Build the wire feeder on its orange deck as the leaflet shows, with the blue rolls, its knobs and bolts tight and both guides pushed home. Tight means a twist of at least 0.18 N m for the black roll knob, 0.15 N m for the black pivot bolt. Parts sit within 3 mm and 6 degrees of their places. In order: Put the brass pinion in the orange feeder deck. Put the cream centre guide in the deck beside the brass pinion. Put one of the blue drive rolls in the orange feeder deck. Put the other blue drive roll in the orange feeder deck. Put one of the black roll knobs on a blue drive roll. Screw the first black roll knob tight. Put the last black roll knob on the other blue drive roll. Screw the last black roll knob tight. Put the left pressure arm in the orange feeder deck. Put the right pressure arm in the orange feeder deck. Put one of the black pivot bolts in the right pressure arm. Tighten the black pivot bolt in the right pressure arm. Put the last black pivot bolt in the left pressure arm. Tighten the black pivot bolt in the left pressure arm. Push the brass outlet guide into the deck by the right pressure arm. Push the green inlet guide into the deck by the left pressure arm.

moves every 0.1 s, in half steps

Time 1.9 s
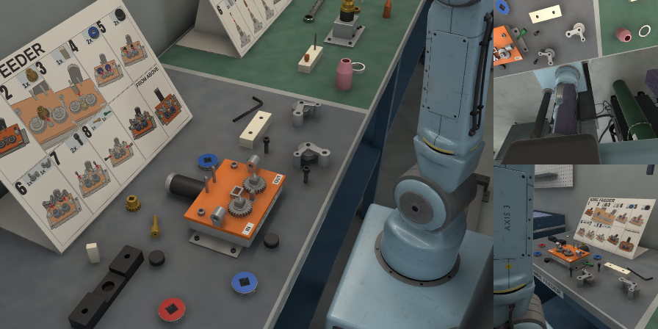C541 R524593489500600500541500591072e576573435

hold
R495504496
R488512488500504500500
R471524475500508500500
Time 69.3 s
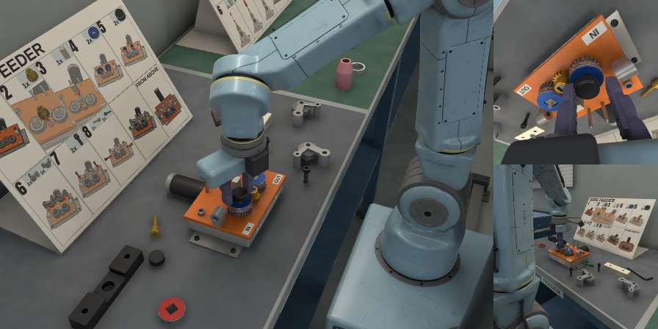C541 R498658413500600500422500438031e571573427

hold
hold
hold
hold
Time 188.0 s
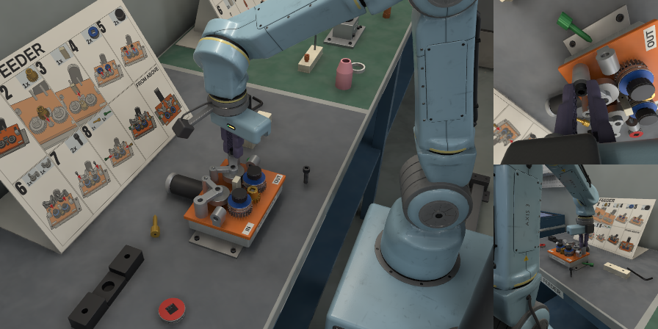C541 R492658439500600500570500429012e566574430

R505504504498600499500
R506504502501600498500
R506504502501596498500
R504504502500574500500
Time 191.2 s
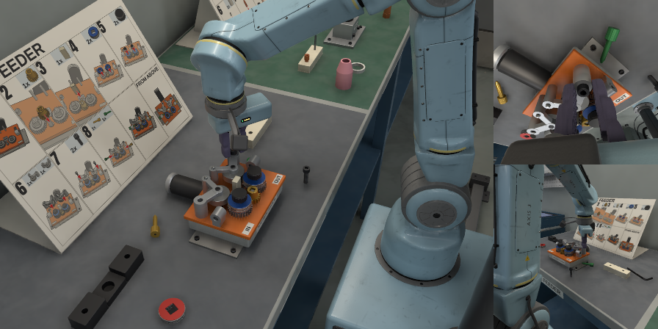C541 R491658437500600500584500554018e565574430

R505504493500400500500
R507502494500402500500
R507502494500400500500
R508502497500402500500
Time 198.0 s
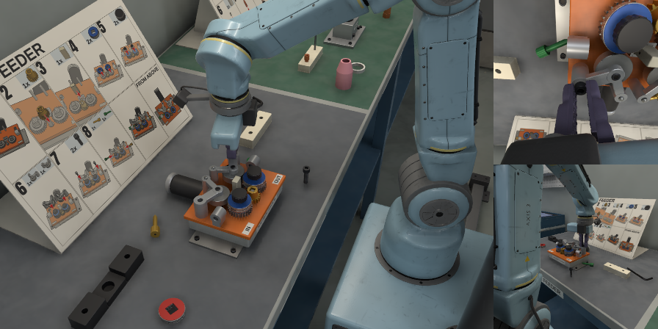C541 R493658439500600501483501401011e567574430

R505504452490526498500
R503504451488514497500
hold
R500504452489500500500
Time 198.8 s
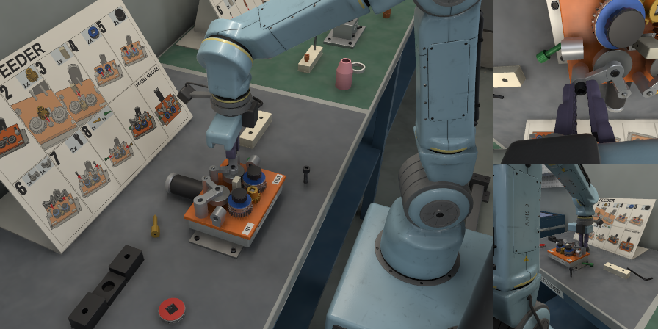C541 R493658439500600502473502404014e567574430

R502492501
R503478499496496500500
R510470498497480501500
R520474498499460502500
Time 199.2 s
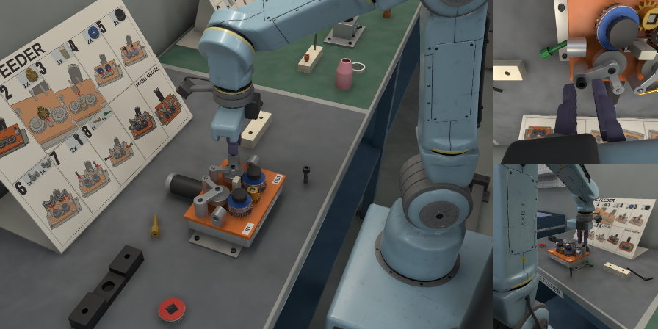C541 R495653439500600500484500401018e569573429

R533490499500434500500
R545502495500412500503
R550512495500402500500
R552514496500400500500
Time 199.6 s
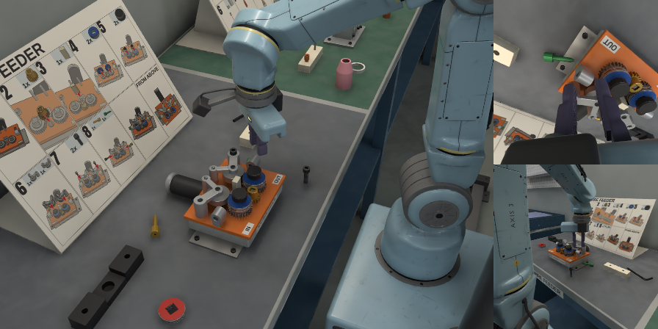C541 R504654438499600500547501412021e578572428

R552518496501398498500
R554522494501396498500
R552526494501396498500
R552528496500398500500
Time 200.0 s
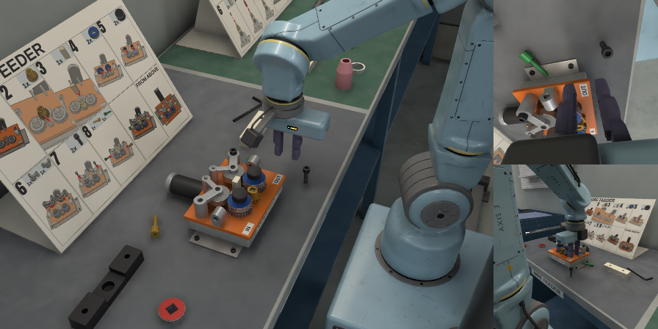C541 R516659437499600500595501469021e588572428

R543526496498414499500
R534520497501432498500
R523514497501452498500
R519510497500468500500
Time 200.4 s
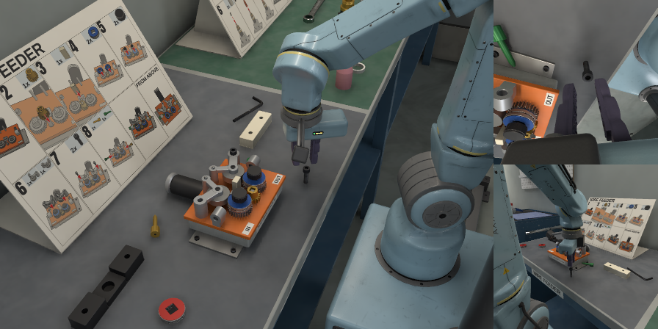C541 R523663436500600500599500516021e593573428

R511506500500480500500
R506504500500486500500
R503504499500490500500
R503502499500494500500
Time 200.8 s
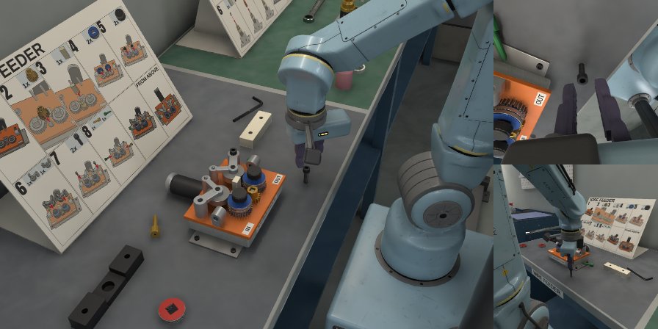C541 R524664436500600500597501526021e595573429

hold
hold
hold
R500510500
R500520500
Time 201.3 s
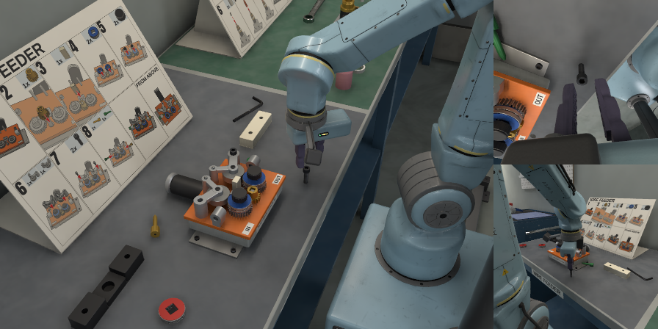C541 R524665436500600500597500526021e594573429

R500522500
R500518500
R500512500
R502506501501500498479
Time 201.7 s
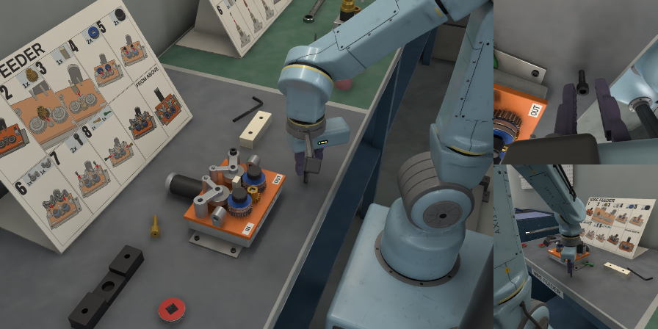C541 R524669436500600500597500526021e592573429

hold
R502502501500500500500
hold
R500498500
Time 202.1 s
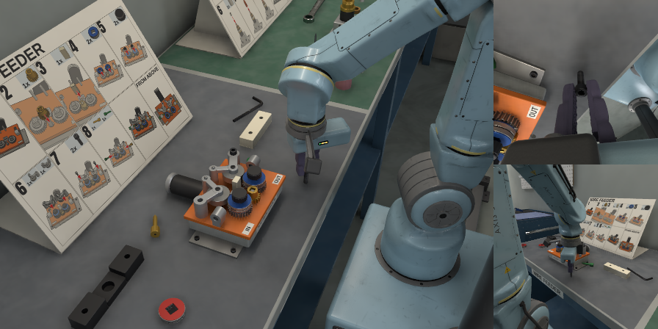C541 R524669436500600500597500526012e592573429

R498488499500498500500
R496476498500494500500
R486458492500478500500
R473444482500460500500
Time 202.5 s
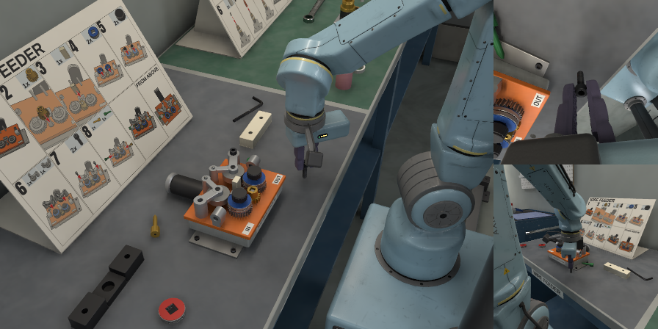C541 R523664436500600500594500534012e594573429

R458434472500436500500
R444432462500416500500
R438438457500406500500
R436450456500402500500
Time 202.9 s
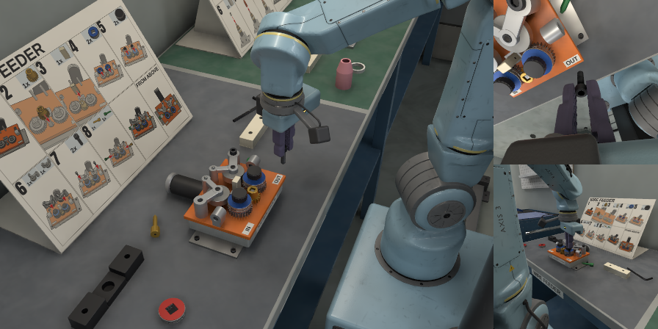C541 R512650428500600500561500579012e589573429

R432468456500400500500
R432486456500402500500
R432496456500398500500
R434502455498400499500
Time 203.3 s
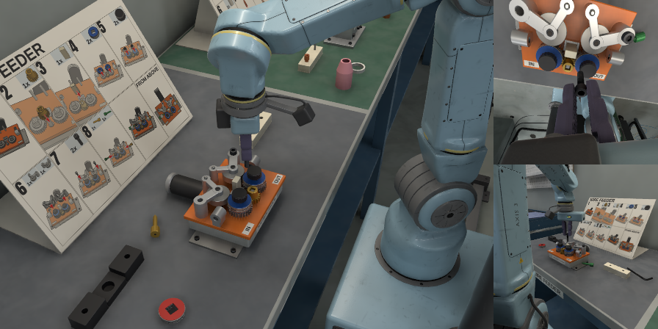C541 R497645419501600501489499599012e575573427

R437504459497406501500
R441506460499412502500
R455508468499430502500
R466510477500448500500
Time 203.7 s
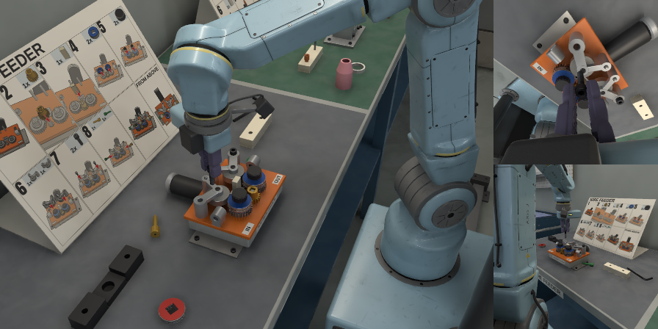C541 R485646411501600500432500574012e563575424

R478510486499464502500
R483512489499476502500
R492512492500486500500e489504489
R495510496
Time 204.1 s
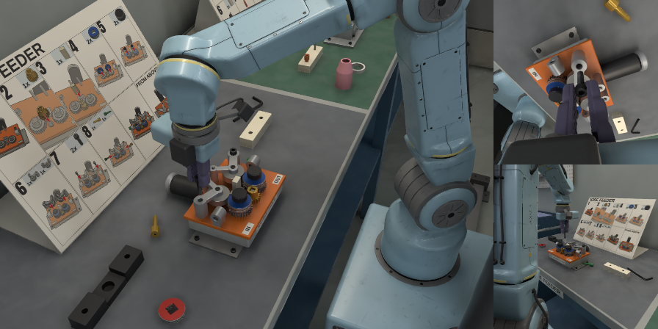C541 R481649408500600500419500558012e558576422

R498508499500498500500
R499506502
hold
hold
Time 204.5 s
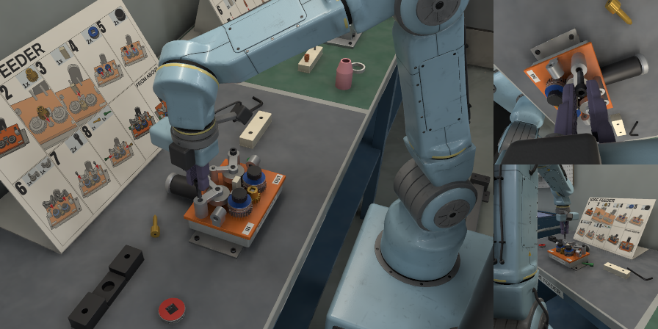C541 R481650408500600500418500558012e558576422

hold
R500502500
R500504500
R500508500
R500510500
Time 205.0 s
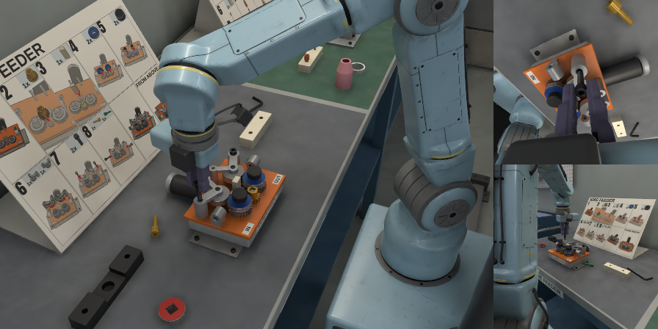C541 R481651408500600500418500558012e558576422

R498512499
R500512500
R500512500500498500500
R500510500
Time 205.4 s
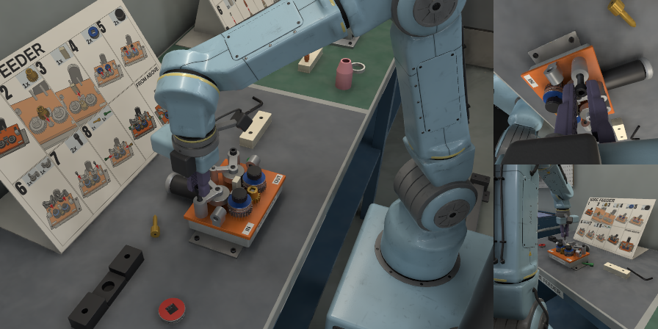C541 R481654408500600500418500557012e557576422

R500510500
R500510500
R500510500
R500512500
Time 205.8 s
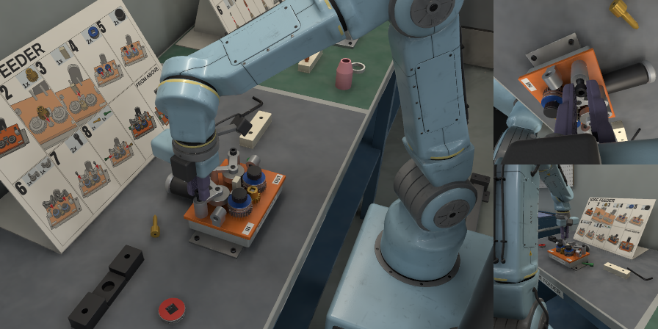C541 R480656408500600500418500557012e556576421

R500512500
R501510498
R500508500
hold
hold
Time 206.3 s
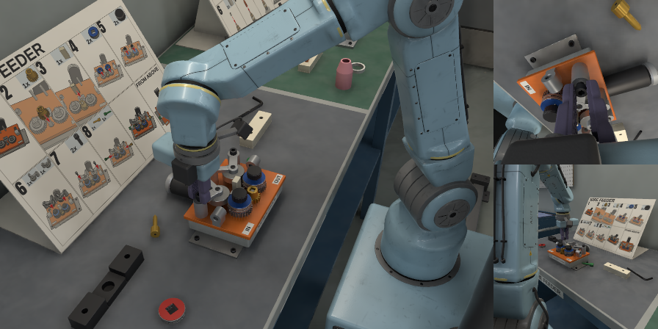C541 R481657408500600500418500557012e555576421

R498506499500530500500
R496506498500560500500
R496506498500582500500
R494506498500594500500
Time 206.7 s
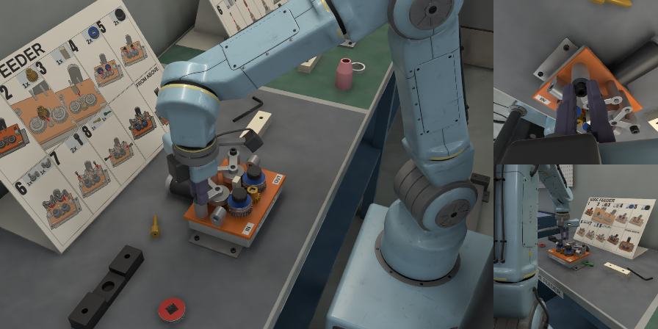C541 R480657408500600500452500588012e555577421

R494506498500602500500
R494506498500604500500
R494506500500604500500
R494506500498604499500
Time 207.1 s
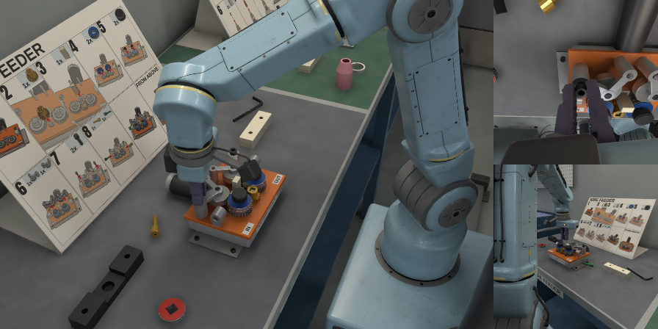C541 R479657407499600500526500597012e555577419

R495506502498604499500
R495506502500604500500
R495506502500602500500
R496506505498604499500e496502483
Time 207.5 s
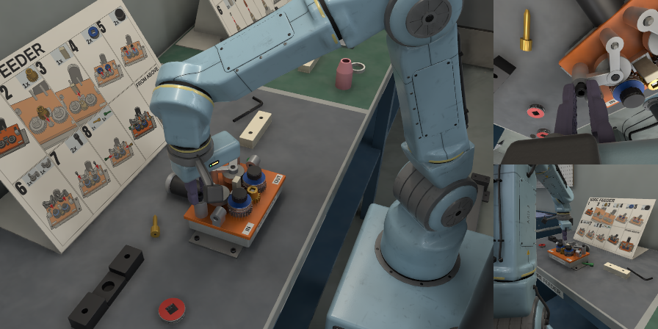C541 R478657408499600500586500551012e554577417

R496506505498608499500
R498506506500608500500
R500506506500608500500
R500506504500608500500
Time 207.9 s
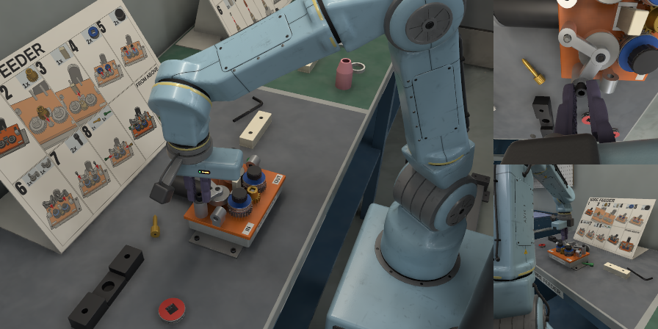C541 R478657409500600500596500473012e554577414

R500506504500608500500
R502506505500608500500
R503506503500608500500
R503506503500602500500
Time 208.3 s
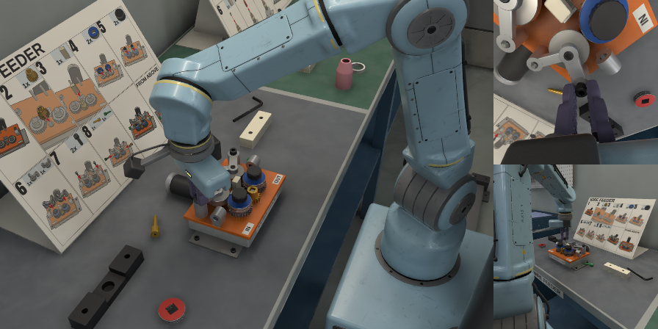C541 R479657410500600500548500412012e555578412

R504506502500596500500
R504506502500572500500
R502506501500546500500
R500506500500524500500
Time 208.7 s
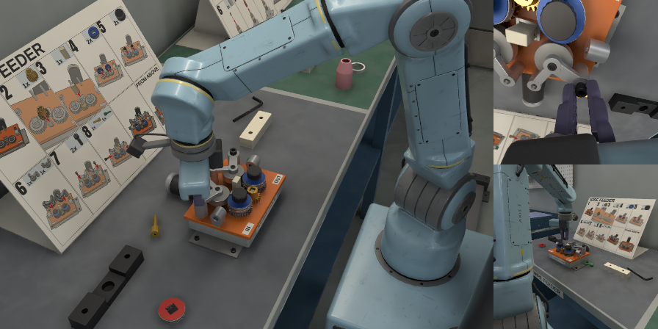C541 R479657410500600500504500400012e555578411

hold
hold
R500500500
hold
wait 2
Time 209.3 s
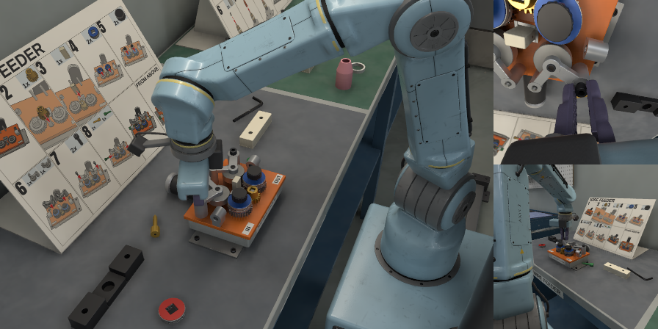C541 R479657410500600500502500400012e556578411

R500500500500500500514
R500500500500500500506
hold
hold
hold
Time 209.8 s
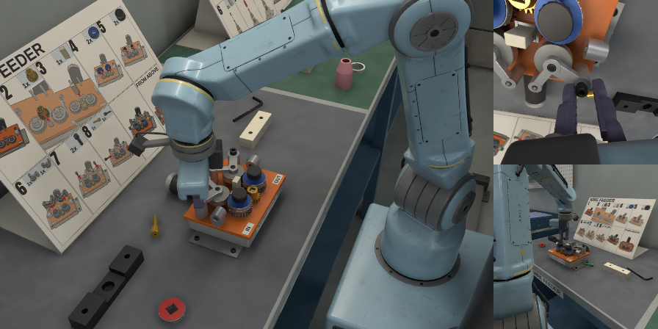C541 R479657410500600500502500400018e556578411

R497500501500482500500
R497500503500452500500
R495500502500426500500
R494500500500410500500
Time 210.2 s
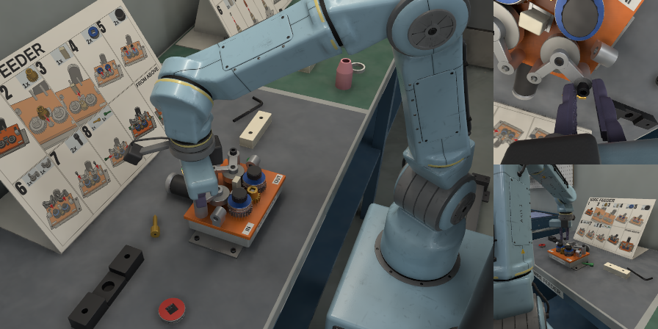C541 R479657411500600500534500406018e555578412

R493500497500400500500
R495500496500398500500
R496500494500398500500
R497500492500396500500
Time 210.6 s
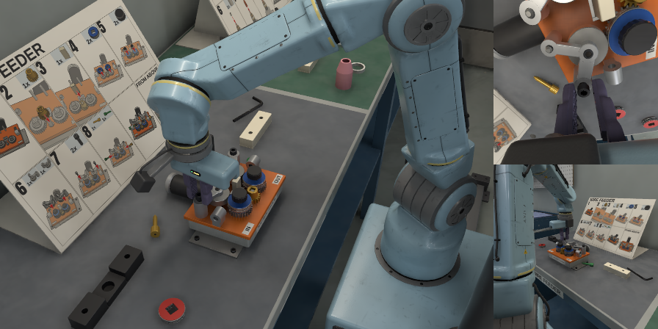C541 R478657410500600500590500456018e554578414

R497500492500396500500
R499500491500392500500
R501502492500392500500
R505502493500394500500
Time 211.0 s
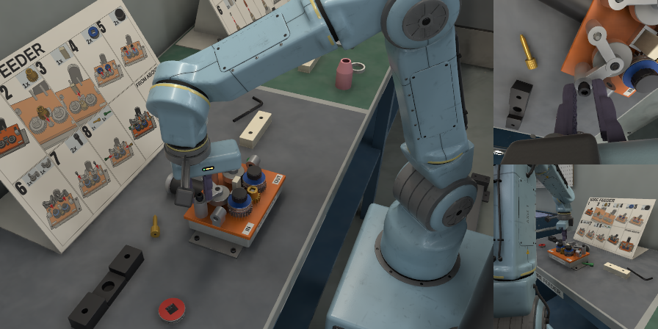C541 R477657408500600500594500533018e553577416

R505500493500394500500
R507498494500394500500
R506500496500396500500
R507500499500396500500
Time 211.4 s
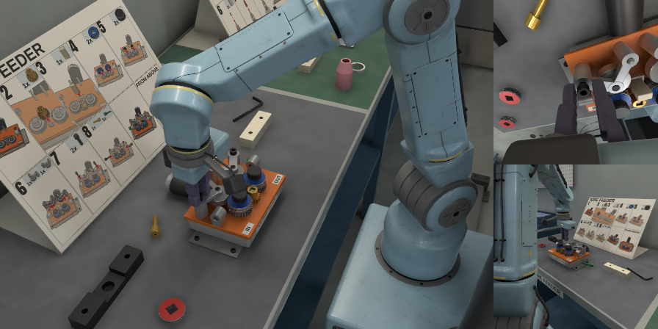C541 R479657407500600500542500591018e554577419

R507500499500398500500
R507500499500398500500
R506500500502400501500
R507500503502398501500
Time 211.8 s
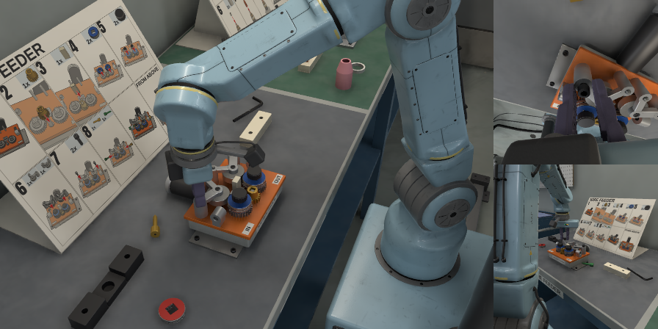C541 R480657407500600500468500595018e555577421

R507500505500398500500
R505500504500400500500
R504500506500402500500
R504500506500402500500e504498502
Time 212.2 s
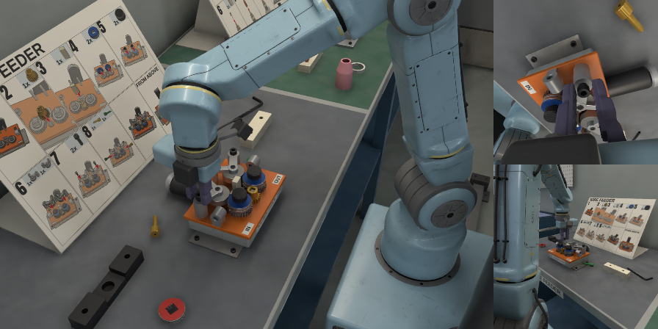C541 R481657408500600500412500547018e555576423

R501500507500402500500
R500500506500402500500
R499500508500402500500
R499500508500402500500
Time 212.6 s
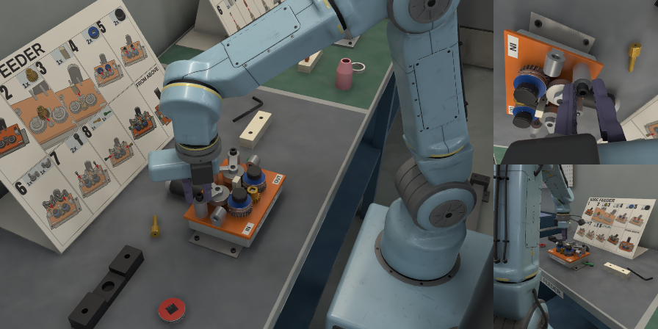C541 R481657409500600500403500475018e556576424

R498500506500402500500
R496500505498412499500
R496500500498440499500
R496500500500466500482
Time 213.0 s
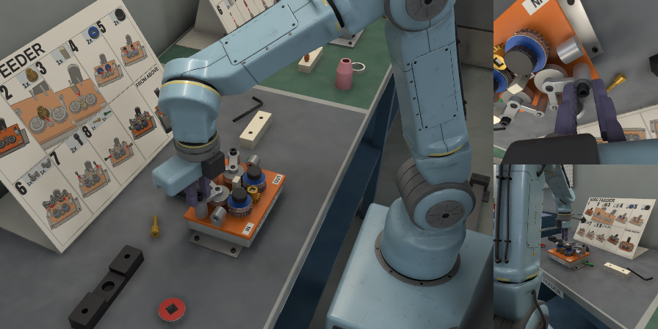C541 R481657410500600500435500424018e555576425

hold
R498500499
R498500499500500500500
R500500500500510500500
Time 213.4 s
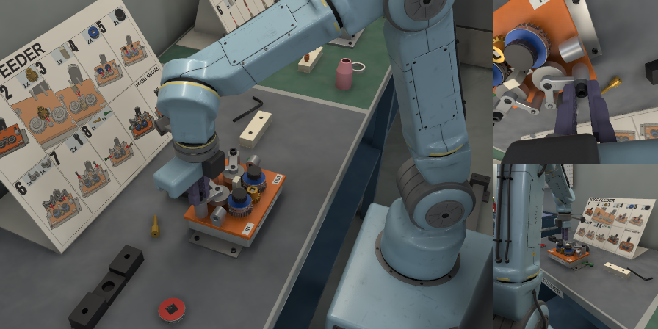C541 R480657410500600500440500420012e554576425

R501500498500538500500
R502500496500564500500
R500500496500582500500
R500500496500592500500
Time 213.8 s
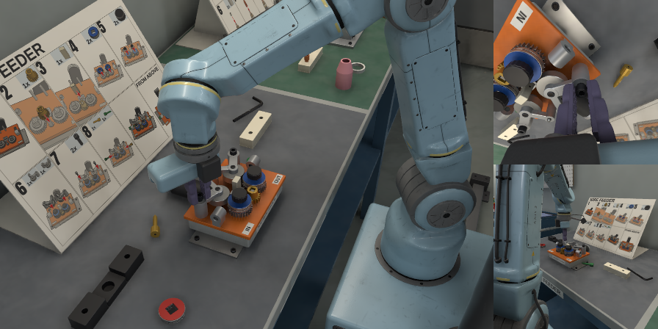C541 R481657409500600500412500452012e555576424

R500500494500598500500
R500500496500598500500
R498500495502596501500
R498500495502596501500
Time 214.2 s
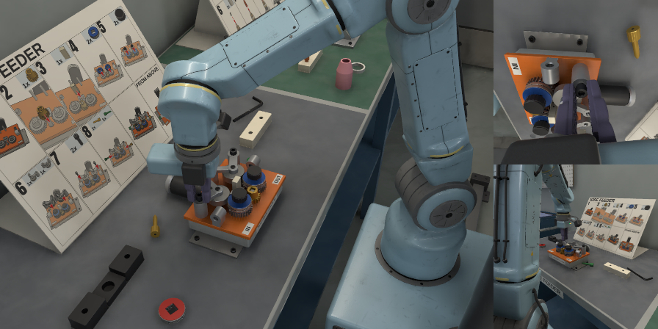C541 R481657408500600500403500523012e555576423

R496500494500598500500
R495500496500600500500
R495500496500602500500e500502485
R494500498500602500500
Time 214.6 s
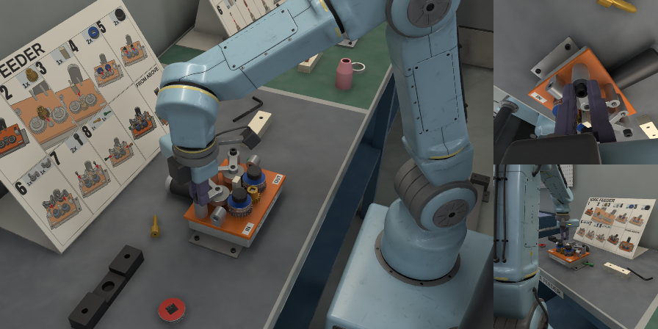C541 R480658407500600500445500583012e555577421

R494500498500602500500
R494500500500602500500
R494500500500602500500
R495500502500602500500
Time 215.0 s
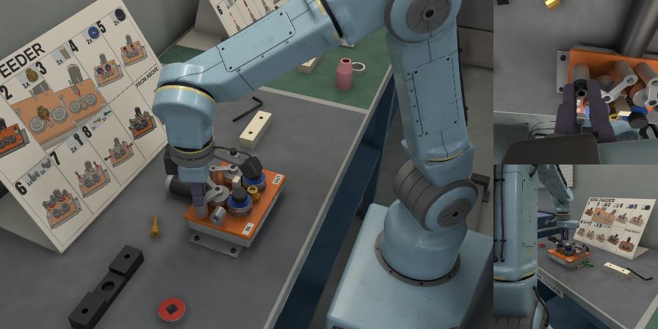C541 R479658407500600500518500598012e554577419

R495500502500602500500
R495500502500602500500
R496500505500602500500
R496500505500604500500
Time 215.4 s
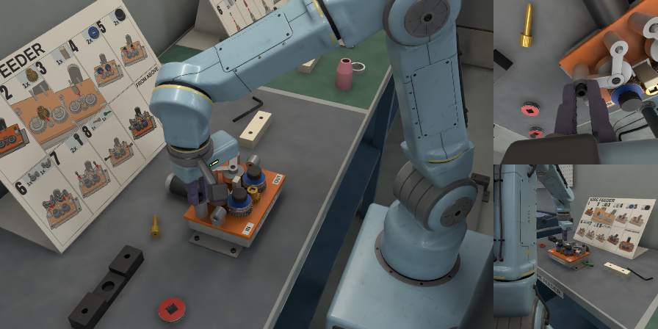C541 R478658408500600500581500558012e554577417

R498500506500602500500
R498500506500602500500
R500500504500602500500
R500500504500602500500e502502484
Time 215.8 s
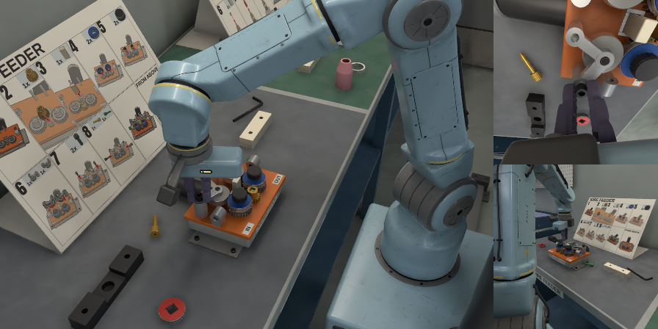C541 R478658409500600500599500485012e554577416

R502500505500602500500
R503500503500602500500
R503500503500602500500
R504500502500602500500
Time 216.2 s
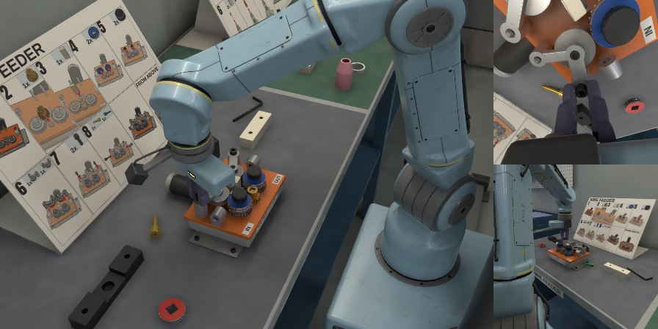C541 R478658410500600500561500421012e555578413

R504500502500600500500
R504500502500596500500
R502500501499576502500
R502500501499548502500
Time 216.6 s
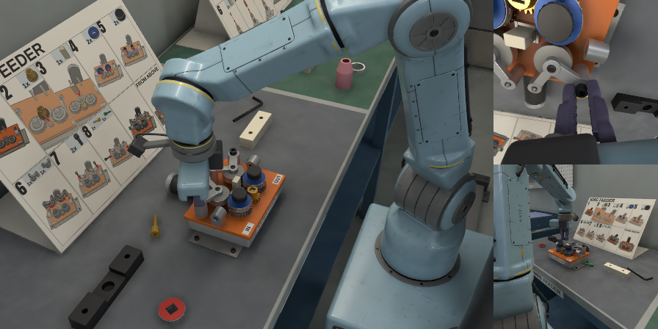C541 R479658410500600500497500400012e555578411

R500500500500526500500
hold
hold
R498500499500500500514
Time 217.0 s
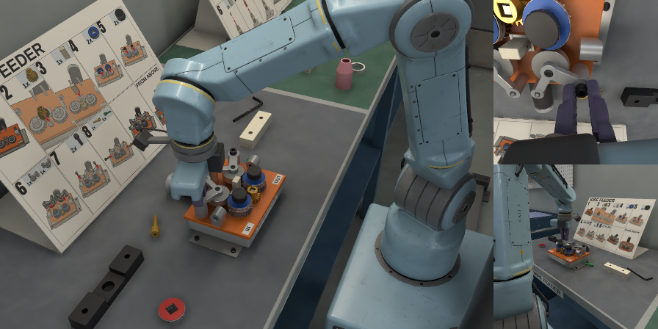C541 R480658410500600500485500401012e556578411

R498500499500500500506
R500500500500498500500
R500500500500480500500
R497500503500454500500
